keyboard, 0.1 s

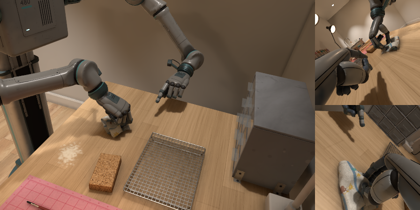R -82 588 661, 1 100 1, 99 -1 -17, 4, tips 17 43 117, 23 64 122, 6 61 120, -8 29 72, -16 30 63. L 84 571 780, -24 87 -44, 39 50 77, 0, tips 32 -78 94, 29 -110 116, 5 -29 74, -8 -26 68, -19 -29 65. Camera 603, 5 60 80, 100 -9 0

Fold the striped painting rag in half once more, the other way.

R> x4 index 0 -1 0 middle 0 -1 0 ring 0 0 -1
